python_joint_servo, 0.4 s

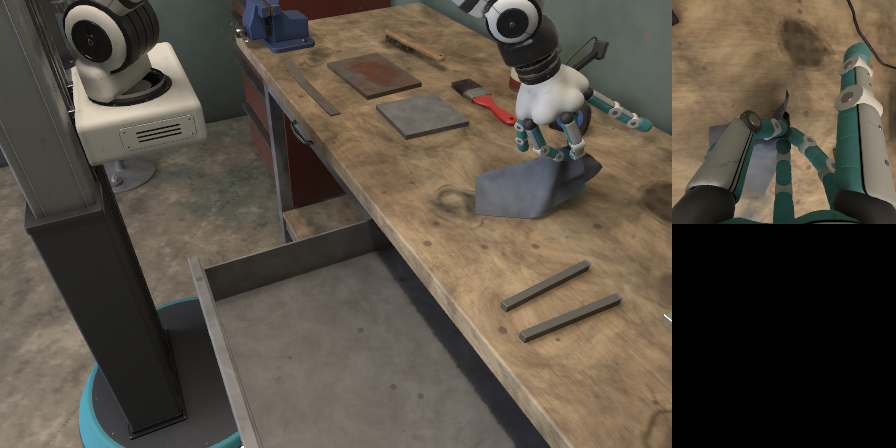R joints 37 42 79 10 29 100, 682 -437 259, 46 -23 -86, -76 -60 -24, 2, tips 0 -8 142, 98 -32 142, 6 8 143, -6 7 143, -89 -29 145. Torso joints 695. Camera 67 -951 702, 29 72 -63, 92 -39 -3
arm.servo_j([0.642, 0.733, 1.382, 0.183, 0.499, 1.751])
arm.gripper.move(0.002)
arm.move_thumb(0.000, -0.008, 0.142)
arm.move_index(0.098, -0.032, 0.142)
arm.move_middle(0.006, 0.008, 0.143)
arm.move_ring(-0.006, 0.007, 0.143)
arm.move_little(-0.089, -0.029, 0.145)
torso.move(0.695)

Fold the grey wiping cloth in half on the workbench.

arm.servo_j([0.658, 0.692, 1.453, 0.387, 0.420, 1.526])
arm.gripper.move(0.000)
arm.move_thumb(0.000, -0.002, 0.138)
arm.move_index(0.100, -0.033, 0.140)
arm.move_middle(0.002, 0.003, 0.139)
arm.move_ring(-0.001, 0.002, 0.139)
